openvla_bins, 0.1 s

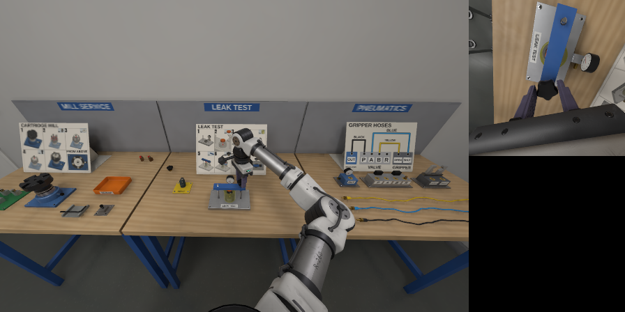R 31 118 715, 0 83 56, -43 -51 75, 39. Base. Head 0 34. Camera 623, 0 -82 -57

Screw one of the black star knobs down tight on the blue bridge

128 128 127 127 165 154 66 128 128 128 128 128
